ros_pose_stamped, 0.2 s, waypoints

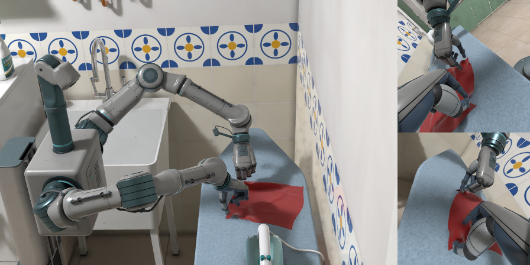R 555 71 909, 3 -6 -100, 60 80 -3, 22, tips 15 19 122, 15 75 123, 6 36 87, -8 32 78, -18 33 71. L 578 208 920, -1 9 -100, -13 99 9, 0, tips 15 -42 121, 17 -56 121, 7 -32 70, -8 -29 64, -17 -31 57. Camera 621 -1488 2081, -9 87 -49, 100 7 -6
right_pose: {position: {x: 0.5551, y: 0.0710, z: 0.9090}, orientation: {x: 0.315, y: 0.949, z: -0.023, w: 0.024}}
right_gripper: {position: 0.0220}
right_thumb: {thumb_x: 0.0152, thumb_y: 0.0188, thumb_z: 0.1220}
right_index: {index_x: 0.0150, index_y: 0.0755, index_z: 0.1228}
right_middle: {middle_x: 0.0060, middle_y: 0.0361, middle_z: 0.0870}
right_ring: {ring_x: -0.0083, ring_y: 0.0317, ring_z: 0.0780}
right_little: {little_x: -0.0184, little_y: 0.0325, little_z: 0.0705}
left_pose: {position: {x: 0.5783, y: 0.2078, z: 0.9196}, orientation: {x: 0.064, y: -0.997, z: -0.044, w: 0.002}}
left_gripper: {position: 0.0000}
left_thumb: {thumb_x: 0.0153, thumb_y: -0.0421, thumb_z: 0.1206}
left_index: {index_x: 0.0167, index_y: -0.0561, index_z: 0.1210}
left_middle: {middle_x: 0.0069, middle_y: -0.0321, middle_z: 0.0698}
left_ring: {ring_x: -0.0077, ring_y: -0.0285, ring_z: 0.0640}
left_little: {little_x: -0.0173, little_y: -0.0309, little_z: 0.0565}

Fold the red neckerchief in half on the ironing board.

right_pose: {position: {x: 0.5555, y: 0.0701, z: 0.9042}, orientation: {x: 0.319, y: 0.947, z: -0.026, w: 0.020}}
right_thumb: {thumb_x: 0.0152, thumb_y: 0.0185, thumb_z: 0.1221}
right_index: {index_x: 0.0145, index_y: 0.0756, index_z: 0.1227}
right_middle: {middle_x: 0.0060, middle_y: 0.0360, middle_z: 0.0871}
right_ring: {ring_x: -0.0083, ring_y: 0.0316, ring_z: 0.0776}
right_little: {little_x: -0.0181, little_y: 0.0328, little_z: 0.0711}
left_pose: {position: {x: 0.5784, y: 0.2076, z: 0.9195}, orientation: {x: 0.063, y: -0.997, z: -0.044, w: 0.002}}
left_thumb: {thumb_x: 0.0166, thumb_y: -0.0498, thumb_z: 0.1178}
left_index: {index_x: 0.0180, index_y: -0.0479, index_z: 0.1185}
left_middle: {middle_x: 0.0069, middle_y: -0.0321, middle_z: 0.0696}
left_ring: {ring_x: -0.0079, ring_y: -0.0286, ring_z: 0.0630}
left_little: {little_x: -0.0160, little_y: -0.0310, little_z: 0.0577}
